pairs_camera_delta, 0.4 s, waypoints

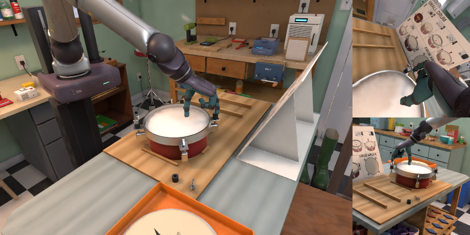R 81 -18 723, 5 86 50, 99 -9 6, 55, tips 15 -1 125, 15 96 125, 6 43 74, -10 40 66, -22 39 59. Base. Camera 469, -5 -86 -50

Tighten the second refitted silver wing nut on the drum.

position x=-11 y=-1 z=+3 grip=-1 thumb thumb_x=+0 thumb_y=+1 thumb_z=+0 index index_x=+0 index_y=-3 index_z=+1 middle middle_x=+0 middle_y=+0 middle_z=+0 little little_x=+1 little_y=+0 little_z=+0 | base forward=+0 left=+0 turn_left=+0.0
